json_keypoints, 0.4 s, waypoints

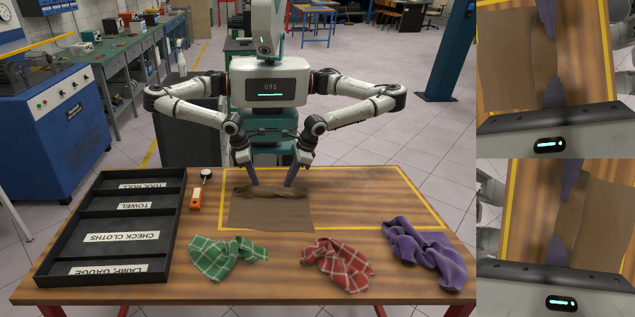R 389 -67 857, -1 31 -95, 100 0 -1, 0. L 395 55 851, 0 -31 -95, -100 0 1, 0. Base. Camera 1299 -106 1535, -85 -2 -53, -1 100 -2
{"right": {"points": [389.5, -103.8, 970.8, 378.5, -66.9, 856.7, 398.5, -66.8, 856.5]}, "left": {"points": [395.0, 91.5, 965.4, 384.6, 54.5, 851.2, 404.6, 54.6, 851.1]}, "base": [0.0, 0.0, 0.000]}

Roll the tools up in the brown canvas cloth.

{"right": {"points": [405.0, -104.0, 965.9, 394.1, -67.5, 851.7, 414.1, -67.4, 851.5]}, "left": {"points": [409.4, 91.0, 964.6, 399.1, 54.0, 850.5, 419.2, 54.1, 850.4]}}
